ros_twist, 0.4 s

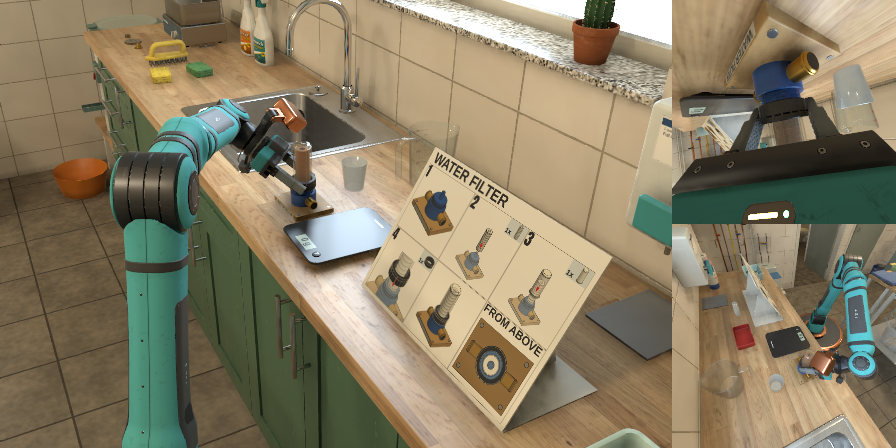R 611 468 64, 55 -61 -57, 75 66 1, 58. Base. Camera -93 -766 771, 47 73 -50, 84 -54 0

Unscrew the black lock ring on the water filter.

twist: {linear: {x: 0.001, y: 0.001, z: 0.000}, angular: {x: -0.01, y: 0.01, z: 0.63}}
gripper: {position: 0.048}
cmd_vel: {linear: {x: 0.000, y: 0.000}, angular: {z: 0.000}}
